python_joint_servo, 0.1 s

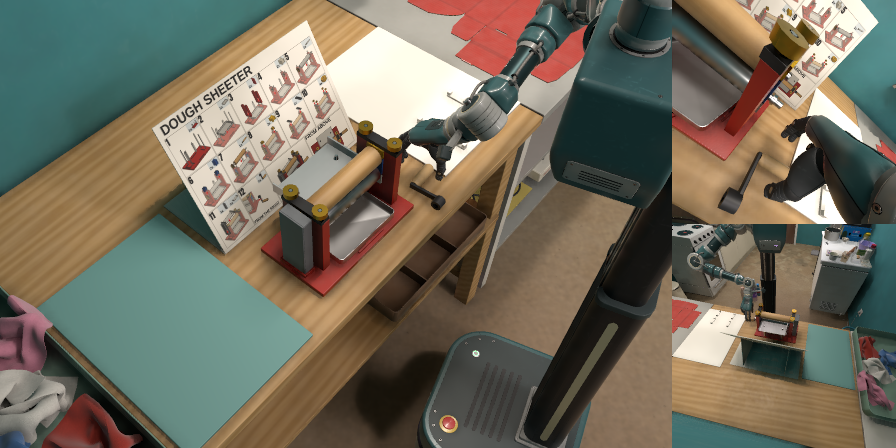R joints 32 53 -86 126 -2 -80 98, 360 -135 57, 0 0 -100, 98 -20 0, 76, tips 15 3 125, 23 94 126, 6 95 126, -10 40 66, -21 39 59. Torso joints 844. Base. Camera 90 884 1220, 25 -55 -80, -91 -42 0
arm.servo_j([0.563, 0.928, -1.508, 2.199, -0.028, -1.395, 1.705])
arm.gripper.move(0.076)
arm.move_thumb(0.015, 0.003, 0.125)
arm.move_index(0.023, 0.094, 0.126)
arm.move_middle(0.006, 0.095, 0.126)
arm.move_ring(-0.010, 0.040, 0.066)
arm.move_little(-0.021, 0.039, 0.059)
torso.move(0.844)
base.move(0.000, 0.000, 0.000)

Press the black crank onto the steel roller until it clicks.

arm.servo_j([0.543, 0.916, -1.526, 2.146, -0.070, -1.339, 1.718])
arm.gripper.move(0.058)
arm.move_thumb(0.015, 0.013, 0.125)
arm.move_index(0.023, 0.083, 0.126)
arm.move_middle(0.006, 0.083, 0.125)
arm.move_ring(-0.010, 0.041, 0.066)
arm.move_little(-0.021, 0.039, 0.060)
